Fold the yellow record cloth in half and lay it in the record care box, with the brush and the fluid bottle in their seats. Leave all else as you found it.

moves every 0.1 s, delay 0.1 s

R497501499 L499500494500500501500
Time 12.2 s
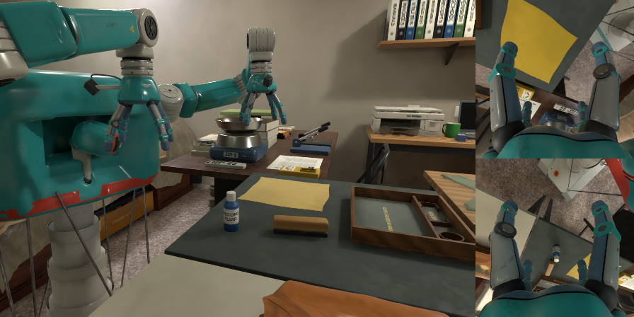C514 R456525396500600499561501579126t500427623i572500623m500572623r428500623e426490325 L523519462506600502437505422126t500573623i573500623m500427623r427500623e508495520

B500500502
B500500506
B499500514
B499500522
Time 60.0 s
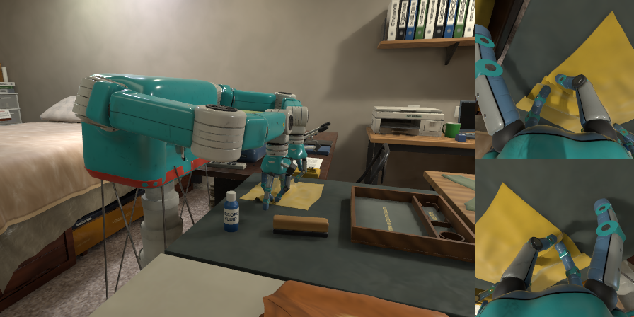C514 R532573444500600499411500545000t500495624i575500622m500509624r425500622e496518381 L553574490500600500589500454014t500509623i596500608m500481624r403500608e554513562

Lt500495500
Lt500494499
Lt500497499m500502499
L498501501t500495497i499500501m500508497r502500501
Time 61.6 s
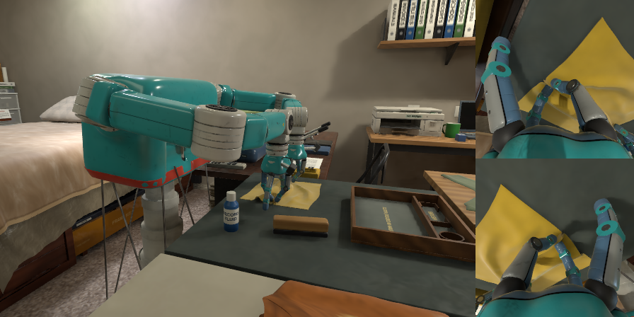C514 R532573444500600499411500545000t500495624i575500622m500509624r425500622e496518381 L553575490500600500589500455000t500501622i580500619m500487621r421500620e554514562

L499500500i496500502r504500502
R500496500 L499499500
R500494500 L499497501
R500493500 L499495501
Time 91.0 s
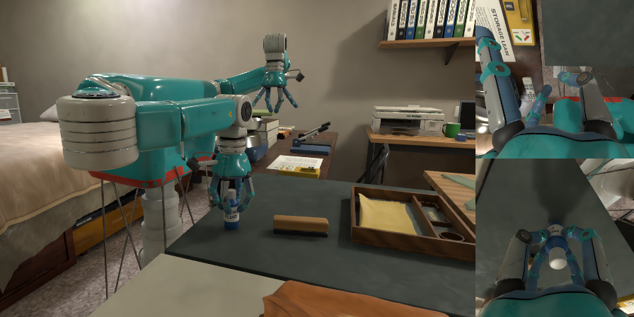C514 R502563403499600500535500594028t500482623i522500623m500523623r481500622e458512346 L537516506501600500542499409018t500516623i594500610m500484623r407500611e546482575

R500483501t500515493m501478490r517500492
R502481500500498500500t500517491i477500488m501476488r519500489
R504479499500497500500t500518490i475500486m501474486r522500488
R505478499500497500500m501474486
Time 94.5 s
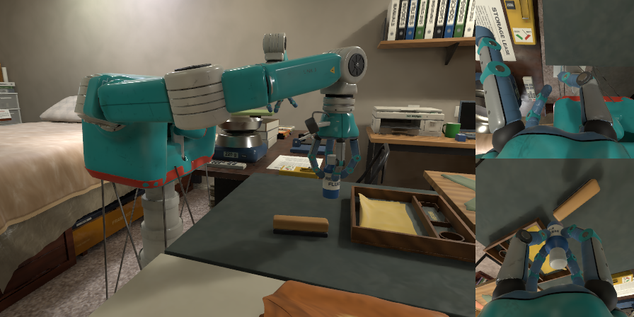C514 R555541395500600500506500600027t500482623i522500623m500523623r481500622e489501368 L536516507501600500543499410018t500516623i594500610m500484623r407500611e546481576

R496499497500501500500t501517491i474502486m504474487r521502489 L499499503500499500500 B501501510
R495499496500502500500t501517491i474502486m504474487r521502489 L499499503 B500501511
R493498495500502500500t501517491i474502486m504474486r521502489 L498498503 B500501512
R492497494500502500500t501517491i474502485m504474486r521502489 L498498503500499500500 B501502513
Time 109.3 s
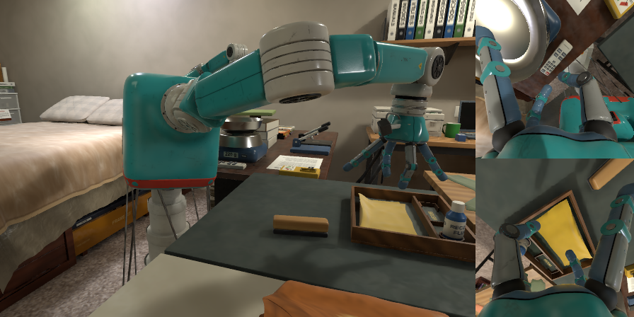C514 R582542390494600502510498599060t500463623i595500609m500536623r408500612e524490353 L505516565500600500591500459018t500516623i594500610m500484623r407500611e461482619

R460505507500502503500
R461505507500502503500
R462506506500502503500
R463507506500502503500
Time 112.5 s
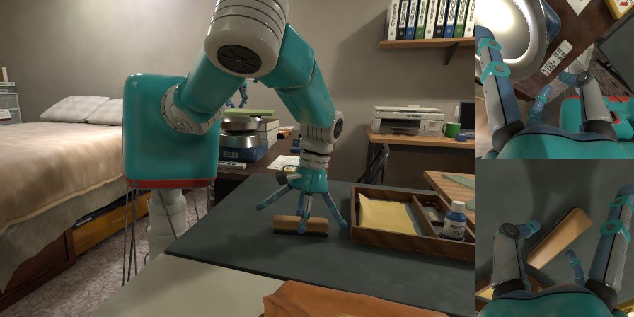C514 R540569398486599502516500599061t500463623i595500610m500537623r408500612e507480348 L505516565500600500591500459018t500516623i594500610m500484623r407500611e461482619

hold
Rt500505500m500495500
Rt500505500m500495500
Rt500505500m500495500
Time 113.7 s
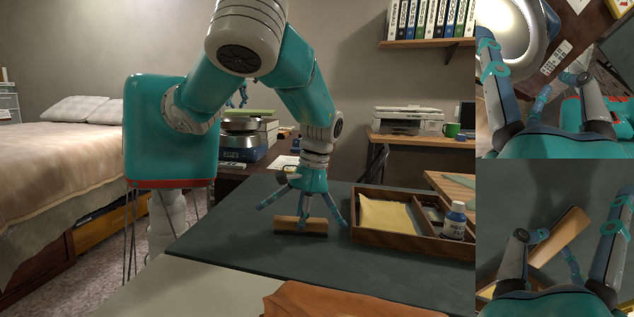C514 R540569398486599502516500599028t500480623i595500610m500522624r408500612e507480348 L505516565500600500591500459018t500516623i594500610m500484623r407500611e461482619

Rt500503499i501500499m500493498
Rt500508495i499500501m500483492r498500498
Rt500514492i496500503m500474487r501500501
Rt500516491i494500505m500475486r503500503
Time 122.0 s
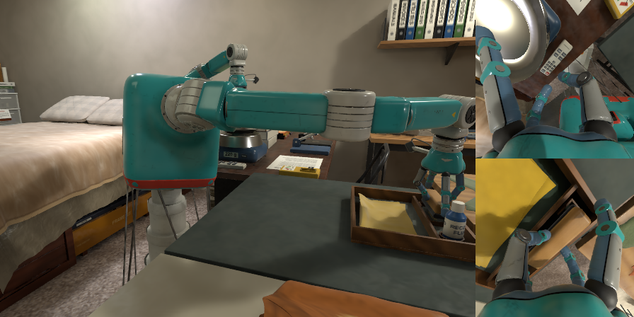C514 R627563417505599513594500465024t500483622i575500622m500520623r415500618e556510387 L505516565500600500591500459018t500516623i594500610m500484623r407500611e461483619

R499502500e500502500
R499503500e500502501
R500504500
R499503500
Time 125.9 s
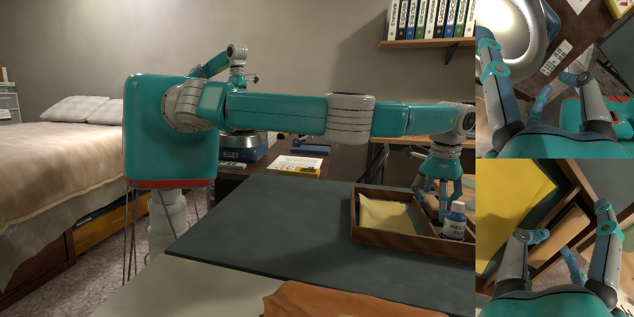C514 R627567418505599513594500465027t500479623i575500622m500520623r415500618e556511388 L505516565500600500591500459018t500516623i594500610m500484623r407500611e461482619

hold
Rt500500499m500503500
Rm500503501
Rm500504501
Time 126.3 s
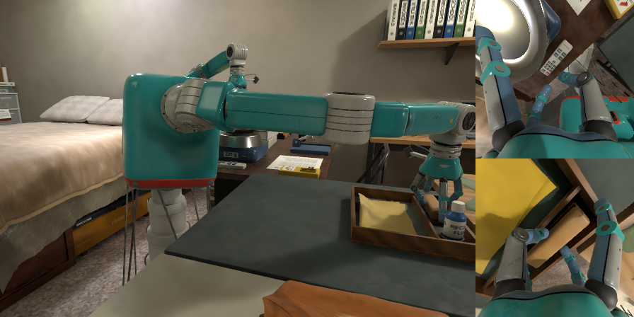C514 R627567418505599513594500465029t500478622i575500622m500521622r415500618e556511388 L505516565500600500591500459018t500516623i594500610m500484623r407500611e461482619

R500497499
R500495499m500504501
R499493500m500504501
R499490500
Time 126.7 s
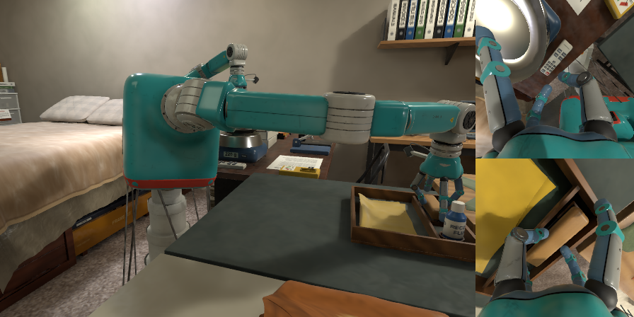C514 R627566418505599513594500465031t500478622i575500622m500523623r415500618e556511388 L505516565500600500591500459018t500516623i594500610m500484623r407500611e461482619

R500487500i503500499m500500501r499500499
R500484499t500499501i510500495m500499500r495500496
R499482499i512500494r492500494
R498480499t500499501i511500493r492500494
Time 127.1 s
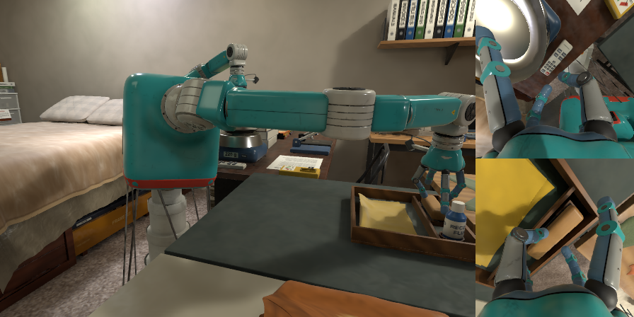C514 R627561418505599513594500465033t500478622i581500619m500524623r415500617e556509388 L505516565500600500591500459018t500516623i594500610m500484623r407500611e461482619

R497477501i510500493
R496475502t500499500i505500496r496500497
R494475502i505500496r495500496
R491474502500499500500
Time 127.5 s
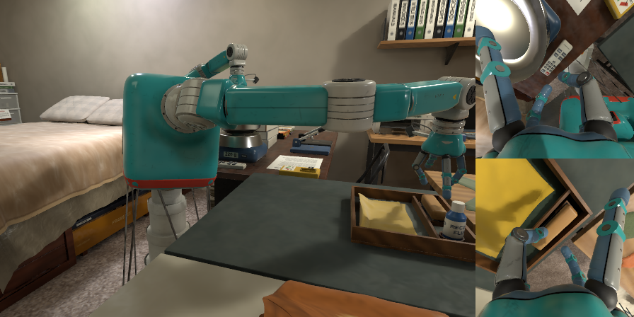C514 R626552419505599513594500465034t500477623i591500613m500524623r407500612e556505387 L505516565500600500591500459018t500516623i594500610m500484623r407500611e461482619

R488474503500498500500i503500497
R484476503499496500500i503500497
R480477504499493500500i503500497
R475478504499491500500i502500498r499500499
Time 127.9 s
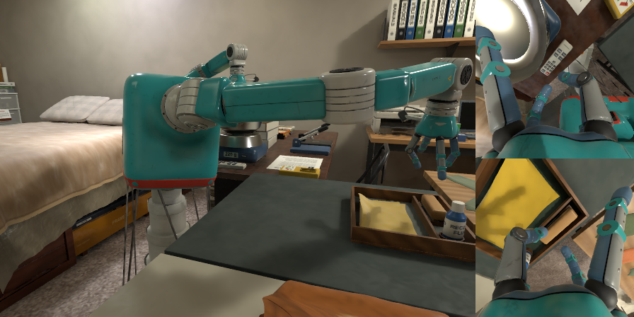C514 R620542420504599512595500470034t500476623i592500612m500524623r405500610e554501383 L505516565500600500591500459018t500516623i594500610m500484623r407500611e461482619

R472479505498489500500
R471481505498487500500i502500498e490488486
R472484505498486501500
R472486504497485501500r498500498
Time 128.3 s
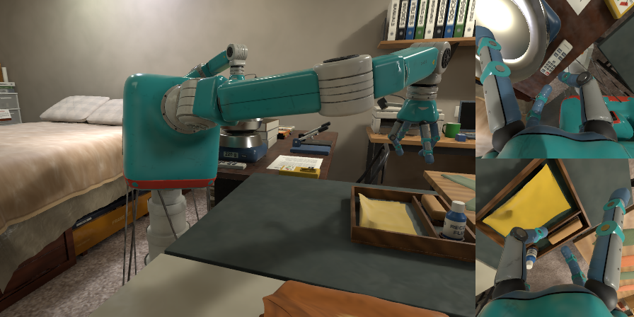C514 R609534422503599510599499486034t500476623i590500613m500524623r405500610e550497377 L505516565500600500591500459018t500516623i594500610m500484623r407500611e461483619

R472487504497484500500
R472489503497485500500
R472490503498485500500
R473491503498486500500
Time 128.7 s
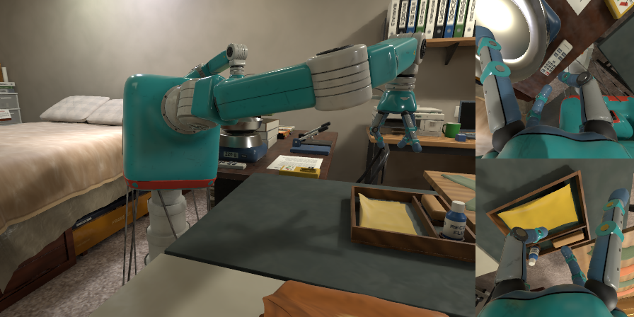C514 R597530423501600506600498509034t500476623i590500614m500524623r405500610e546494372 L505516565500600500591500459018t500516623i594500610m500484623r407500611e461483619

R473491502497487501500
R473491502498488501500
R474492502499489500500
R474494501498491500500
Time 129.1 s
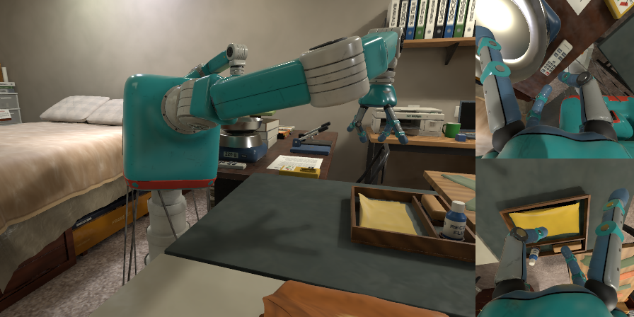C514 R586527424500600503596499528034t500476623i590500614m500524623r405500610e543492368 L505516565500600500591500459018t500516623i594500610m500484623r407500611e461483619

R475495500498493500500
R478496501499495500500
R479496501500496500500
R481496501500497501500
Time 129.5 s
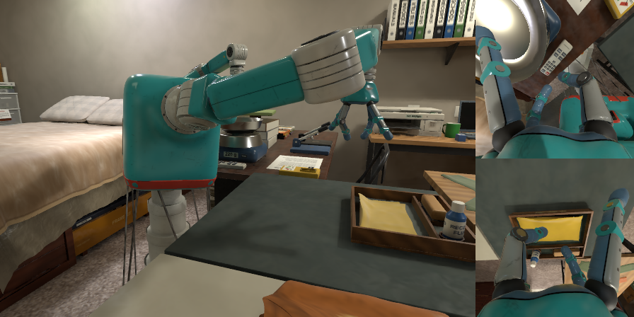C514 R576525425500600501593499537034t500476623i590500614m500524623r405500610e539490365 L505516565500600500591500459018t500516623i594500610m500484623r407500611e461483619

R484497501500498501500
R486498501
R488498500500499500500
R491498499
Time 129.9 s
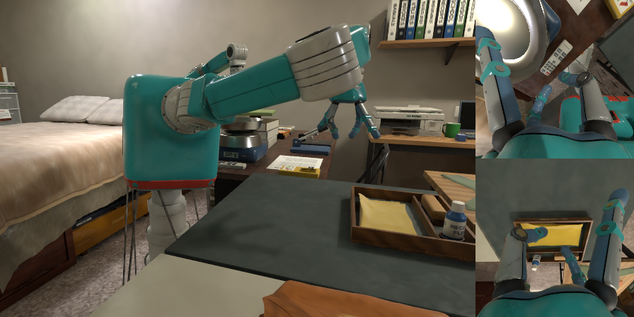C514 R569525425500600501592500540034t500476623i590500614m500524623r405500610e536489363 L505516565500600500591500459018t500516623i594500610m500484623r407500611e461483619

R494498500
R497498501
hold
R499498500
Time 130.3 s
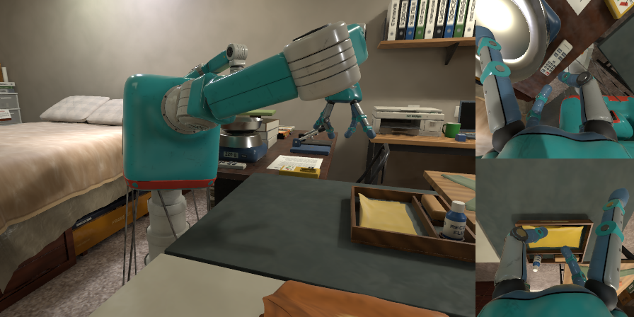C514 R567525425500600501591500540034t500476623i590500614m500524623r405500610e535489362 L505516565500600500591500459018t500516623i594500610m500484623r407500611e461483619

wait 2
Rt500491500m500508500 Lt500508500m500491500
Rt500483500m500517500 Lt500517500m500483500
Rt500476500m500524500 Lt500523500m500476500
Rt500474500m500527500 Lt500526500m500473500
Rt500474500m500528500 Lt500527500m500471500
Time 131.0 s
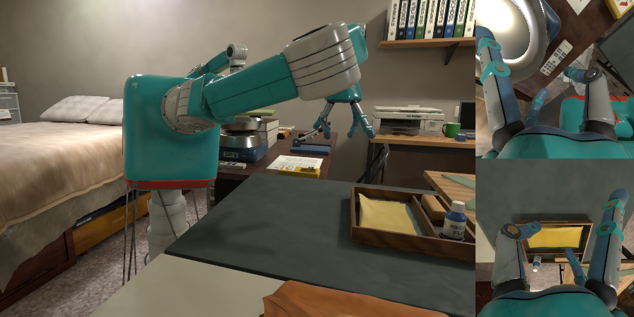C514 R567525425500600501591500540063t500461623i590500614m500537624r405500610e536489362 L505516565500600500591500459047t500531623i594500610m500471623r407500611e461483619

Rt500475499m500527499 Lt500527500m500471500
Rt500484499 Lt500522500m500473499
Lt500513500
Rt500498500 Lt500508499
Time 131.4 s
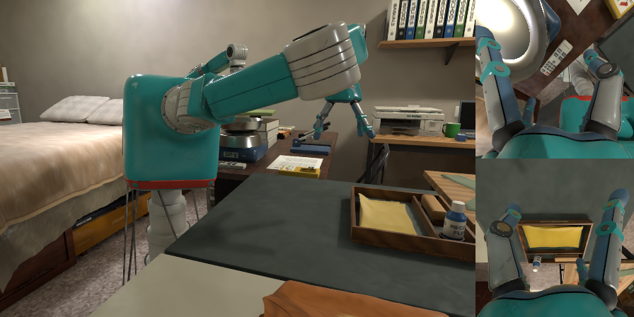C514 R567525425500600501591500540126t500430623i590500614m500570623r405500610e536489362 L505516565500600500591500459115t500564624i595500610m500436624r406500611e461483619

Rm500501500
hold
hold
hold
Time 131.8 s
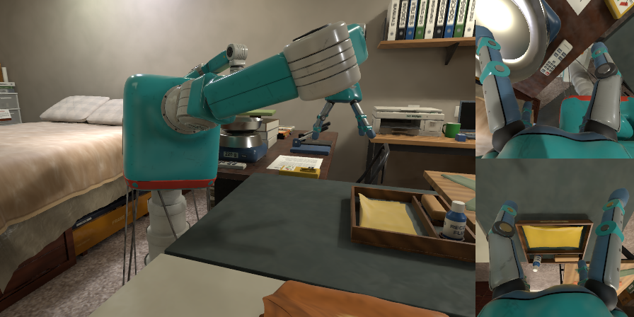C514 R567525425500600501591500540126t500427623i590500614m500573623r405500610e536489362 L505516565500600500591500459126t500572623i595500610m500427623r406500611e461483619

hold
hold
hold
hold
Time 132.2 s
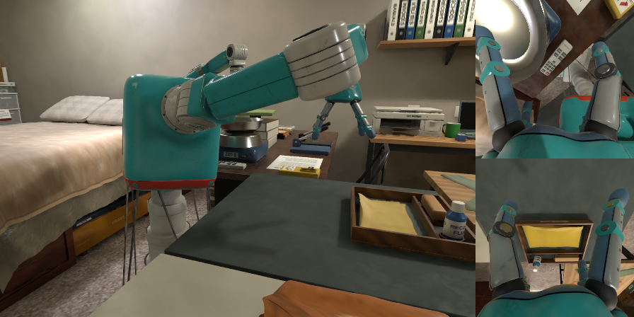C514 R567525425500600501591500540126t500428623i590500614m500573623r405500610e536489362 L505516565500600500591500459126t500573623i595500610m500427623r406500611e461483619

hold
hold
hold
hold
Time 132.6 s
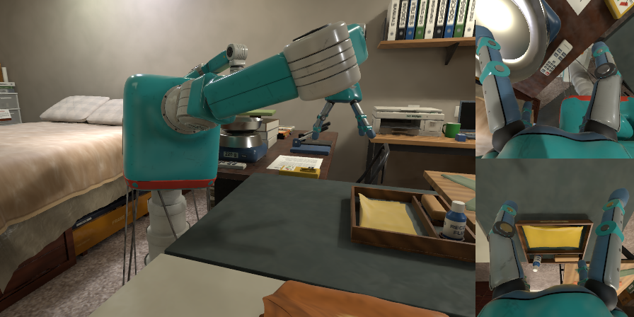C514 R567525425500600501591500540126t500428623i590500614m500573623r405500610e536489362 L505516565500600500591500459126t500573623i595500610m500427623r406500611e461483619

done
